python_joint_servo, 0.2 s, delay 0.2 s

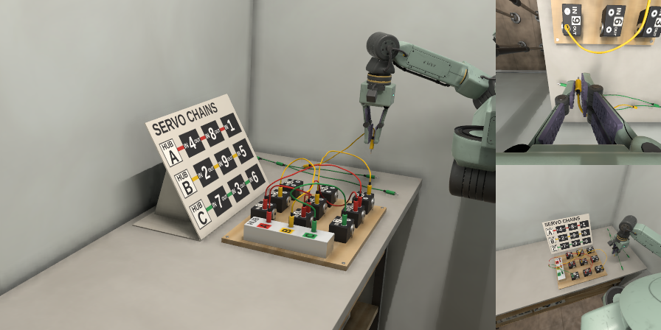R joints 95 108 -55 120 -56 108 -54, 514 -166 185, 1 -1 -100, 100 1 1, 10. Torso joints 600. Base. Camera 175 1448 604, 38 -87 -30, -91 -41 3
arm.servo_j([1.666, 1.885, -0.963, 2.098, -0.983, 1.887, -0.950])
arm.gripper.move(0.010)
torso.move(0.600)
base.move(0.000, 0.000, 0.000)

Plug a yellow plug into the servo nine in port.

arm.servo_j([1.766, 1.944, -0.868, 2.383, -0.943, 1.876, -0.785])
arm.gripper.move(0.005)
torso.move(0.599)
